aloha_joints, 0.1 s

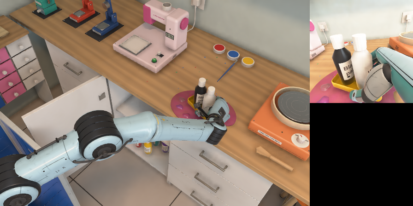R joints -63 28 35 60 -98 -43 120, 457 840 389, -62 29 -73, 24 96 17, 65, tips 19 12 148, 25 91 149, 4 97 149, -15 95 144, -33 94 130. Camera 802 67 1365, -41 50 -76, 77 63 0
[-1.100, 0.482, 0.618, 1.046, -1.714, -0.757, 2.097, 0.57, 0.019, 0.012, 0.148, 0.025, 0.091, 0.149, 0.004, 0.097, 0.149, -0.015, 0.095, 0.144, -0.033, 0.094, 0.130]

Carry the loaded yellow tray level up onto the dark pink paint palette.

[-1.098, 0.485, 0.623, 1.046, -1.706, -0.758, 2.086, 0.44, 0.019, 0.052, 0.140, 0.025, 0.075, 0.146, 0.005, 0.081, 0.146, -0.014, 0.089, 0.144, -0.033, 0.091, 0.130]
